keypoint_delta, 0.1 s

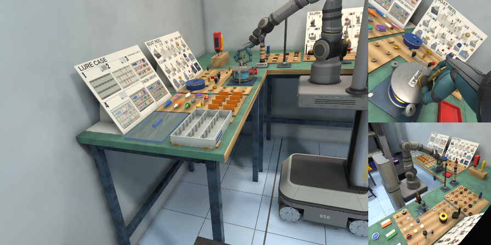R 279 328 1399, -11 98 -19, -92 -3 39, 19, tips 14 16 91, 14 59 92, 5 37 57. Base. Camera 1223, -5 42 91, 99 11 0

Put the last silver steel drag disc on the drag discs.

R500500500505500498495500502t500497500i499505500m500499504 B500500500
